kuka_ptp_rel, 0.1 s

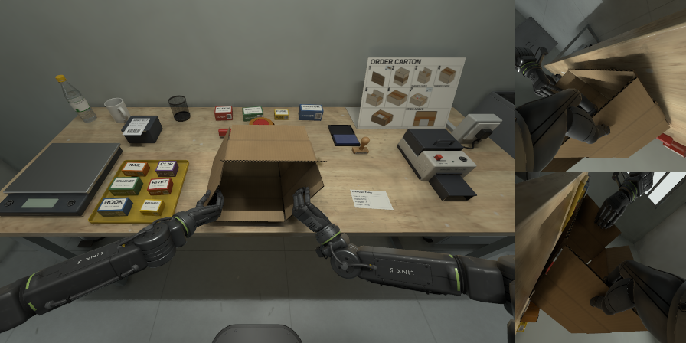R joints 40 56 -95 114 -91 -54 71, 472 -127 987, 100 0 -5, 3 90 44, 0, tips 13 32 104, 19 42 105, 2 42 105, -10 43 102, -24 41 92. L joints 18 58 -57 128 -18 -29 -42, 471 134 988, 100 0 -5, 2 90 44, 0, tips 13 -32 104, 18 -42 106, 3 -43 104, -11 -44 102, -23 -43 92. Torso joints 809. Base. Head 0 49. Camera 131 0 1477, 66 0 -75, 0 -100 0

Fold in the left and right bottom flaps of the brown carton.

R: PTP_REL {A1 1.91, A2 1.67, A3 0.98, A4 3.36, A5 6.86, A6 2.86, A7 -4.05}
L: PTP_REL {A1 4.31, A2 0.92, A3 -1.09, A4 1.44, A5 6.95, A6 -2.02, A7 -1.13}
